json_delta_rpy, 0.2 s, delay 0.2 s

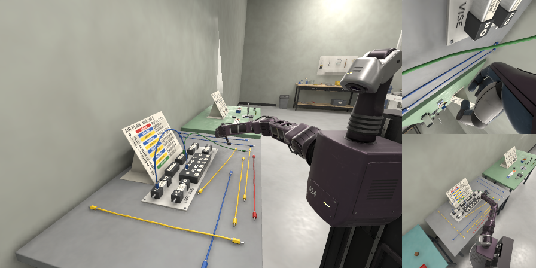R 231 -811 116, -66 -73 -19, 74 -56 -38, 10, tips 15 23 91, 15 55 92, 6 36 63, -8 34 55, -17 33 50. Base. Camera 499 452 541, -8 -95 -31, -100 8 2

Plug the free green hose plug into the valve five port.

{"arm": {"position": {"x": -37.4, "y": 3.9, "z": -19.4}, "rotation": {"roll": 4.1, "pitch": -14.3, "yaw": -14.3}}}
